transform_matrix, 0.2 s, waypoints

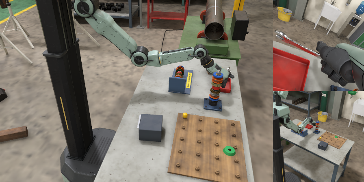R 840 92 53, 6 15 -99, 97 -24 2, 0, tips 67 120 93, 30 59 75, 6 58 75, -16 57 75. Base. Camera 694 -1270 894, -22 80 -56, 97 25 -2
matrix: 0.234 0.971 0.059 0.840 0.959 -0.240 0.149 0.092 0.158 0.022 -0.987 0.053; gripper: 0.000; thumb: 0.067 0.120 0.093; index: 0.030 0.059 0.075; middle: 0.006 0.058 0.075; ring: -0.016 0.057 0.075
base: 0.000 0.000 0.000

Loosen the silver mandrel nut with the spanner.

matrix: 0.327 0.940 0.100 0.837 0.904 -0.342 0.258 0.101 0.277 0.005 -0.961 0.063; thumb: 0.066 0.119 0.093; index: 0.030 0.060 0.073; middle: 0.006 0.059 0.071; ring: -0.016 0.057 0.072
base: 0.001 0.000 0.000
